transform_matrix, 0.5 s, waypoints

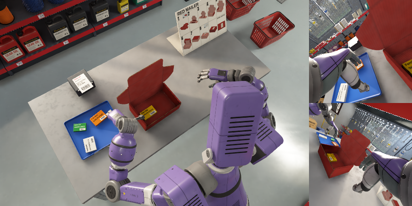R 401 -302 211, 28 20 -94, 76 56 34, 58, tips 15 11 125, 21 83 125, 4 83 125, -13 84 122. L 506 186 125, 3 0 -100, -99 -10 -3, 73, tips 15 -3 125, 21 -90 125, 4 -91 125, -12 -92 122. Base. Camera 89 331 1235, 32 -29 -90, -58 -81 6
right matrix: -0.592 0.756 0.278 0.401 0.806 0.556 0.203 -0.302 -0.001 0.345 -0.939 0.211; gripper: 0.058; thumb: 0.015 0.011 0.125; index: 0.021 0.083 0.125; middle: 0.004 0.083 0.125; ring: -0.013 0.084 0.122
left matrix: 0.101 -0.994 0.035 0.506 -0.995 -0.101 0.002 0.186 0.002 -0.035 -0.999 0.125; gripper: 0.073; thumb: 0.015 -0.003 0.125; index: 0.021 -0.090 0.125; middle: 0.004 -0.091 0.125; ring: -0.012 -0.092 0.122
base: 0.000 0.000 0.000

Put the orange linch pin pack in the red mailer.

right matrix: -0.592 0.757 0.278 0.401 0.806 0.556 0.203 -0.303 -0.001 0.344 -0.939 0.211; thumb: 0.015 0.011 0.124; index: 0.020 0.083 0.125; middle: 0.003 0.084 0.126
left matrix: 0.162 -0.986 0.036 0.559 -0.987 -0.162 0.007 0.252 -0.001 -0.036 -0.999 0.106; thumb: 0.015 -0.002 0.125; index: 0.021 -0.091 0.125
